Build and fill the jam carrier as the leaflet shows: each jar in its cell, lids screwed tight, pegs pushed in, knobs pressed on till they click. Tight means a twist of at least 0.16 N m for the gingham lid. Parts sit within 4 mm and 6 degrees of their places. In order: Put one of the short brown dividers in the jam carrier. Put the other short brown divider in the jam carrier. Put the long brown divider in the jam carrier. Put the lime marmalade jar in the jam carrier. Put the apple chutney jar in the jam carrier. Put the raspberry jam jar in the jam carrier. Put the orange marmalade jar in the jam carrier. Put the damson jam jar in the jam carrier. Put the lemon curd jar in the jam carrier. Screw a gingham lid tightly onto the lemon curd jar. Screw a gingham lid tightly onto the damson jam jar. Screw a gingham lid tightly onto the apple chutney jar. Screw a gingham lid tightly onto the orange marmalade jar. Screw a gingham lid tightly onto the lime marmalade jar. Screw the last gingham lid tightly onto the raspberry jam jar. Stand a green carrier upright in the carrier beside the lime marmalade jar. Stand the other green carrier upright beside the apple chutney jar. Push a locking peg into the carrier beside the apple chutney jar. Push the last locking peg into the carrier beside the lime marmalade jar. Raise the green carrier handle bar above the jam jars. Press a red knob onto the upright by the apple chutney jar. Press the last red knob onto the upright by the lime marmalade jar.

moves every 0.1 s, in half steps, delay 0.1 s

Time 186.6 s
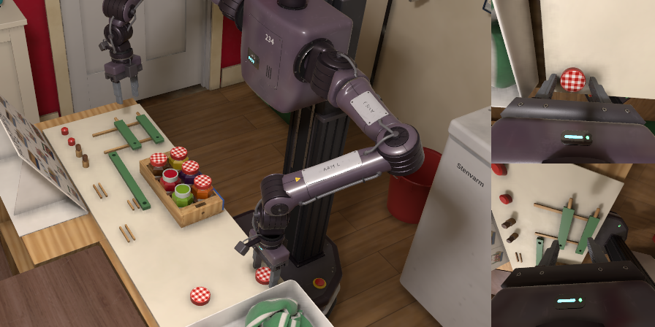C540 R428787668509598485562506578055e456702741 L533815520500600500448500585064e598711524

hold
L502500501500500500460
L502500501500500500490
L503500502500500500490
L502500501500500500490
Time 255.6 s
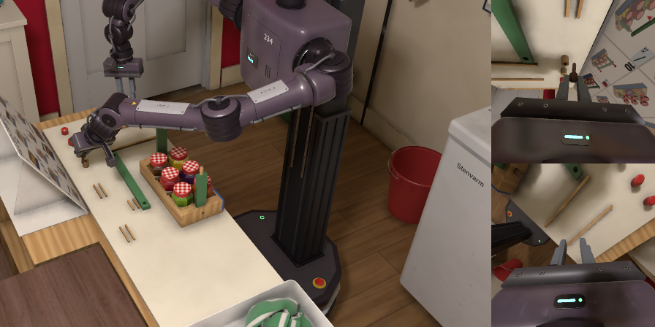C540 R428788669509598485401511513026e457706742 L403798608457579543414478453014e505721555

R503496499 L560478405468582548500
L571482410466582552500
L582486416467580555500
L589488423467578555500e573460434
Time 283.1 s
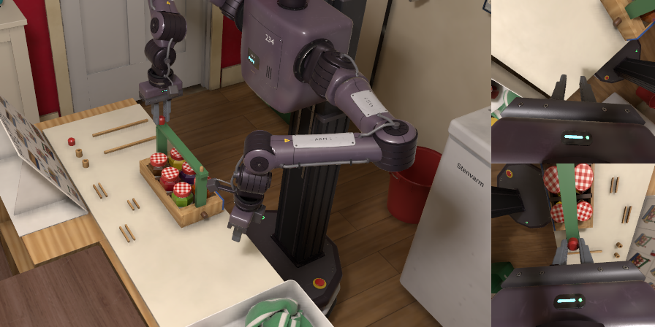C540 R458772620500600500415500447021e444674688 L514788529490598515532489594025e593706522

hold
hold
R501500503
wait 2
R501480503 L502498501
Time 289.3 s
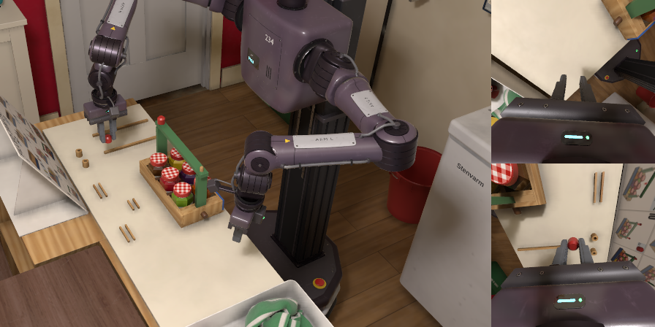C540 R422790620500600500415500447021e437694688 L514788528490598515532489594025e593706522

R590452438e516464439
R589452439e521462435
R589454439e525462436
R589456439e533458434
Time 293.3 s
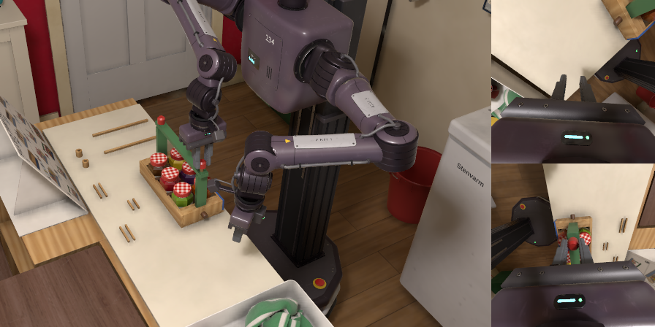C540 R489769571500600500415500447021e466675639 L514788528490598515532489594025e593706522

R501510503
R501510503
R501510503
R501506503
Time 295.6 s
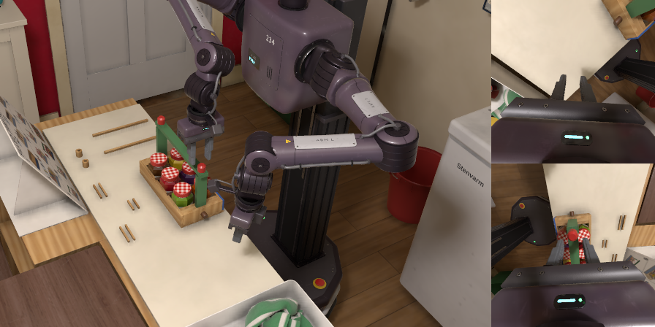C540 R487766574500600499415499447036e463673643 L515788528490598515532489594034e593706522

R437488588496500495500
R434490593497500498500
R433492595497500498500
R433494595495500497500
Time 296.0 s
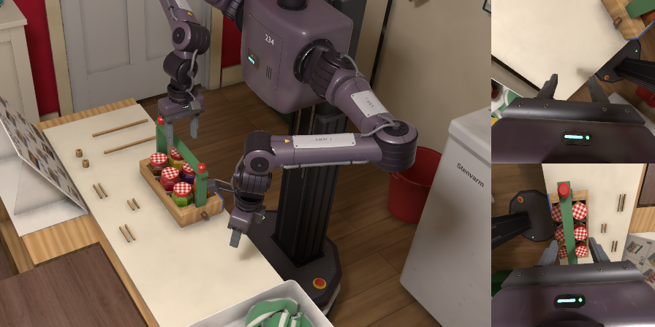C540 R473763592503600495415500447060e451671664 L514788528490598515532489594059e593706522

R431496594495500497500e476504612
R431498594495500497500e488506612
R433498595495500497500
R433500595498500496500
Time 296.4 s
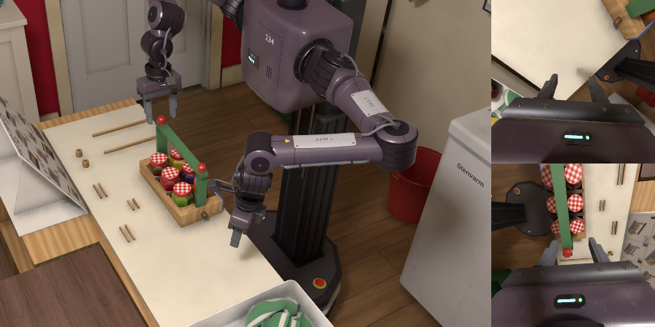C540 R458762612505599491415499447060e445672691 L514788528490598515532489594059e593706522

R431502594498500496500
R432504592497500498500
R438508586497500498500e518526581
R447510575497500498500e518524563
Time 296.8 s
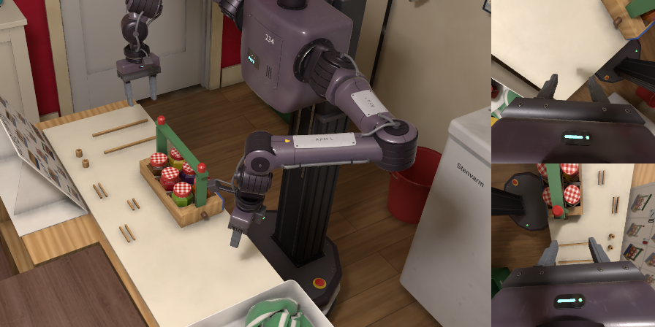C540 R442763633508599488415500447060e447678714 L514788528490598515532489594059e593706522

R461508556498500499500e512520542
R475508536
R487508518500500500500
R495506509
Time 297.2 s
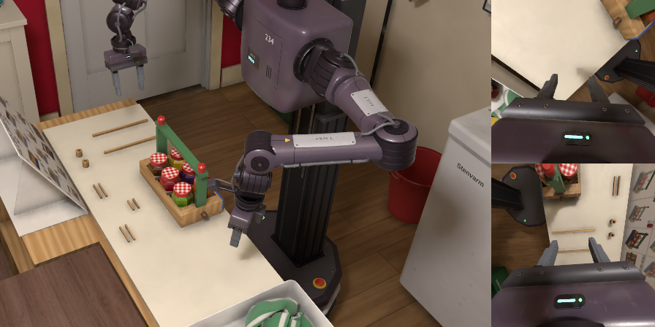C540 R433765645509598485415500447060e450683725 L514787528490598515532489594059e593706522

hold
R502500501
hold
hold
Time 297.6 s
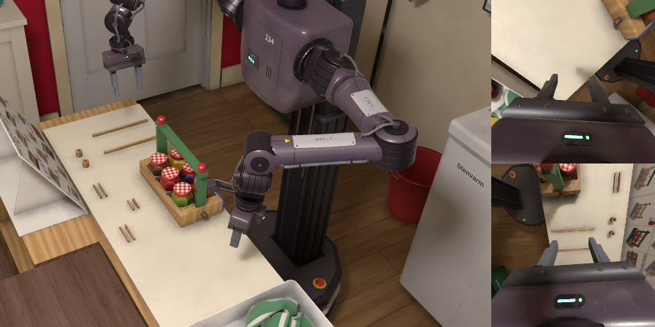C540 R432766646509598485415500447060e450684726 L514788528490598515532489594059e593706522

hold
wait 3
R503500499
hold
hold
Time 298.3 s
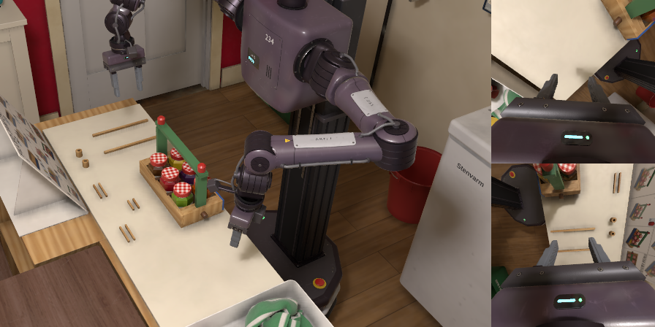C540 R433766646509598485415500447060e450684726 L514787528490598515532489594059e593706522

hold
R502498504
hold
hold
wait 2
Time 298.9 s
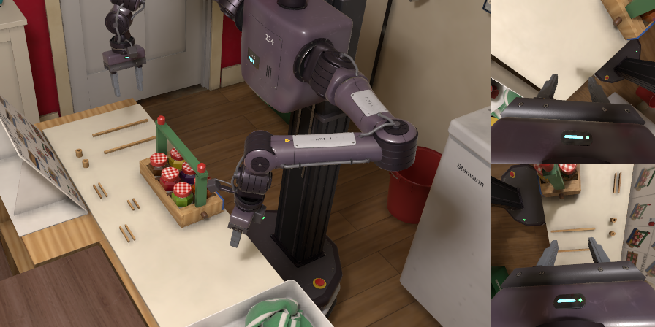C540 R433766646509598485415500447060e450684726 L514787528490598515532489594059e593706522

hold
hold
hold
hold
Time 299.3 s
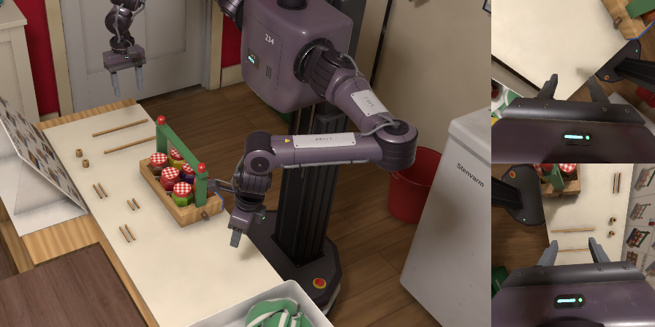C540 R433766646509598485415500447060e450684726 L514788528490598515532489594059e593706522

hold
hold
hold
hold
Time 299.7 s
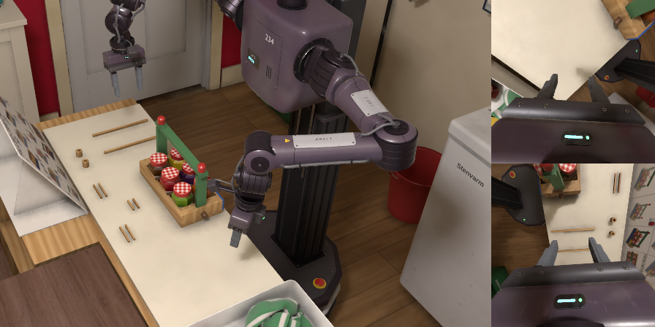C540 R433766646509598485415500447060e450684726 L514788528490598515532489594059e593706522

done
